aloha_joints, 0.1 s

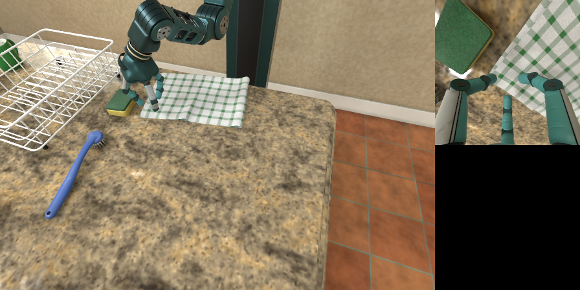R joints 9 35 85 -34 -97 -130, 566 -140 42, 0 0 -100, -34 94 0, 46, tips 0 -31 152, 27 16 152, -27 16 152. Torso joints 712. Camera 988 247 498, -57 -24 -79, -34 94 -4
[0.159, 0.608, 1.491, -0.600, -1.689, -2.277, 0.31, 0.000, -0.031, 0.152, 0.027, 0.016, 0.152, -0.027, 0.016, 0.152, 0.712]

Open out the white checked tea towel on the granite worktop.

[0.159, 0.602, 1.480, -0.599, -1.675, -2.267, 0.31, 0.000, -0.031, 0.152, 0.028, 0.016, 0.152, -0.027, 0.016, 0.152, 0.712]
